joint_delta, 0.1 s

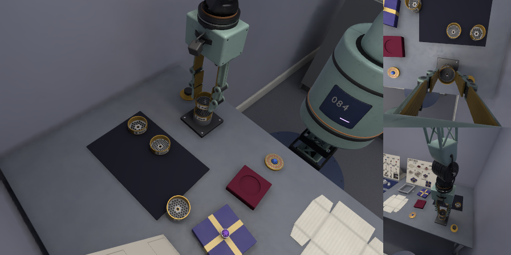R joints 31 35 133 -1 12 -30, 503 -287 893, 0 0 -100, 0 -100 0, 57. Torso joints 152. Camera 920 43 1422, -46 -41 -79, -73 68 7

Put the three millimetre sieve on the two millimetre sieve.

R499506500498494502492
